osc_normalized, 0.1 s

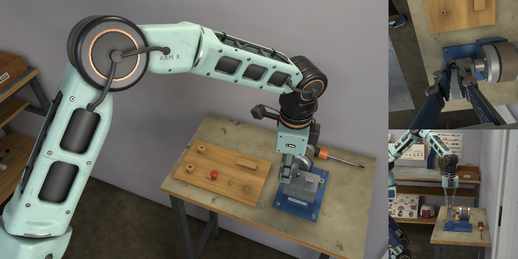R 409 -412 116, 1 -2 -100, 98 -18 1, 12. Base. Camera -95 -310 773, 69 15 -71, 14 -99 -8

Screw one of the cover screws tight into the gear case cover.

[0.000, 0.000, 0.000, 0.002, 0.000, -0.277, 0.99, 0.000, 0.000, 0.000]
